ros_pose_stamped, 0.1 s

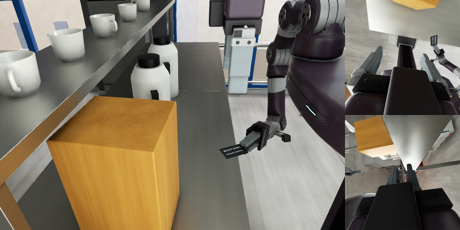R 223 -163 1, 66 75 0, 0 0 -100, 22. L 323 134 393, 0 0 -100, 0 -100 0, 94. Camera 376 530 546, 12 -85 -52, -99 -12 -4
right_pose: {position: {x: 0.2227, y: -0.1631, z: 0.0009}, orientation: {x: -0.661, y: 0.249, z: -0.252, w: 0.661}}
right_gripper: {position: 0.0223}
left_pose: {position: {x: 0.3232, y: 0.1337, z: 0.3928}, orientation: {x: -1.000, y: 0.001, z: 0.000, w: 0.001}}
left_gripper: {position: 0.0940}

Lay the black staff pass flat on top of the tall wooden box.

right_pose: {position: {x: 0.2261, y: -0.1612, z: 0.0006}, orientation: {x: -0.660, y: 0.250, z: -0.253, w: 0.661}}
left_pose: {position: {x: 0.3223, y: 0.1341, z: 0.3928}, orientation: {x: -1.000, y: 0.000, z: 0.000, w: 0.000}}
